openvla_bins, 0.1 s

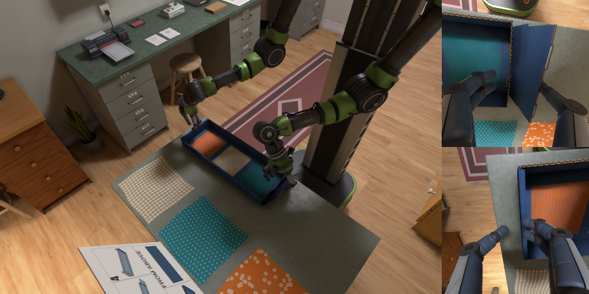R -137 -107 1254, 7 64 76, 72 49 -48, 22, tips 0 -20 146, 12 19 146, -12 19 147. L 220 134 1003, 10 67 74, 71 47 -52, 64, tips 0 41 145, 12 -40 146, -12 -40 146. Base. Camera 950, -7 -64 -77

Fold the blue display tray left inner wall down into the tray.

128 128 128 128 128 128 62 128 128 128 128 128 128 128 128 128 128 128 128 128 128 128 130 128 128 128 128 128 128 128 128 128 128 128 128
